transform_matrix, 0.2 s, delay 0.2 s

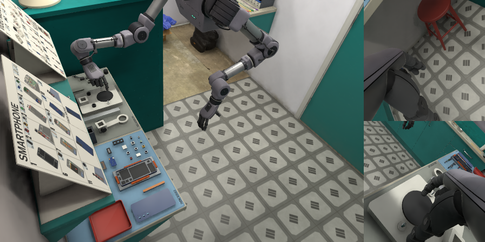R 549 -110 924, 0 1 -100, -32 95 1, 51, tips 15 2 127, 25 91 126, 5 44 74, -11 40 66, -27 38 59. L 82 305 826, -33 10 -94, -94 8 34, 96, tips 15 12 123, 26 -105 124, 5 -106 125, -16 -106 122, -40 -102 103. Base. Camera 728 1058 1857, -36 -58 -73, -88 48 5
right matrix: -0.949 -0.316 -0.004 0.549 -0.316 0.949 0.009 -0.110 0.001 0.010 -1.000 0.924; gripper: 0.051; thumb: 0.015 0.002 0.127; index: 0.025 0.091 0.126; middle: 0.005 0.044 0.074; ring: -0.011 0.040 0.066; little: -0.027 0.038 0.059
left matrix: -0.105 -0.937 -0.332 0.082 -0.992 0.075 0.101 0.305 -0.070 0.340 -0.938 0.826; gripper: 0.096; thumb: 0.015 0.012 0.123; index: 0.026 -0.105 0.124; middle: 0.005 -0.106 0.125; ring: -0.016 -0.106 0.122; little: -0.040 -0.102 0.103
base: 0.000 0.000 0.000

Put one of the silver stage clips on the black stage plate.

right matrix: -0.999 -0.041 -0.003 0.550 -0.041 0.999 0.026 -0.159 0.002 0.026 -1.000 0.915; gripper: 0.036; thumb: 0.015 0.010 0.115; index: 0.023 0.074 0.110; ring: -0.012 0.041 0.066
left matrix: -0.105 -0.937 -0.332 0.082 -0.992 0.075 0.102 0.305 -0.070 0.340 -0.938 0.826
